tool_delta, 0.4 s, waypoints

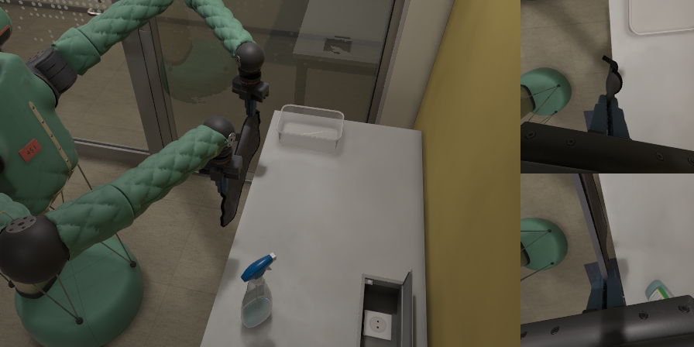R -106 971 841, 0 100 0, 98 0 -22, 3. L -31 971 1178, 0 100 0, 86 0 -51, 4. Camera 1220, 0 73 68, 100 0 0

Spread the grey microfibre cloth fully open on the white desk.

R500494532500500500497 L500494533500501487501
